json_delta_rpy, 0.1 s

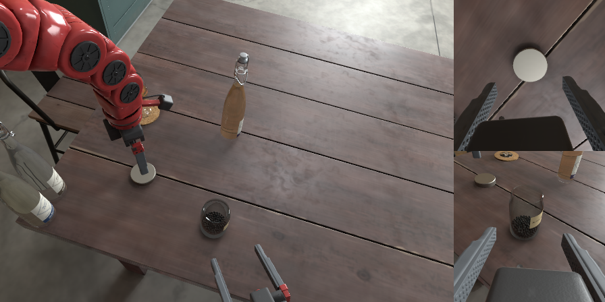R 463 -342 114, 73 51 -46, 57 -82 0, 80. L 619 -57 107, 0 0 -100, 71 70 0, 80. Camera 311 -308 713, 54 8 -84, 28 -96 9

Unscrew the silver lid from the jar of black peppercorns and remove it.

{"left": {"position": {"x": 0.3, "y": -0.2, "z": 0.6}}}
